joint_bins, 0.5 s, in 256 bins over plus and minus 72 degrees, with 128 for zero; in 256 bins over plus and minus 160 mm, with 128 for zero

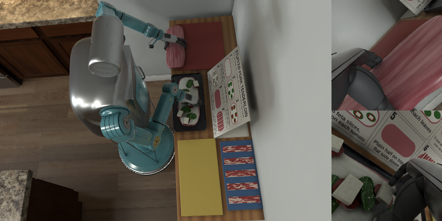R joints 18 1 -60 94 -22 -92 76, 371 4 890, 0 0 -100, 95 -30 0, 26, tips 16 18 107, 16 75 108, 6 43 74. L joints -31 58 -8 96 -5 -1 57, 332 430 862, 27 -6 -96, -95 16 -28, 96, tips 16 21 118, 22 -111 121, 2 -107 122. Torso joints 451. Base. Camera 288 -636 2367, -4 39 -92, 99 -11 -9

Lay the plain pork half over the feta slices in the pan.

128 128 128 129 128 127 127 56 128 132 128 128 124 128 128 128 128 128 128 128 128 128 128 128 255 128 128 128 128 128 128 128 128 128 128 128 128 128
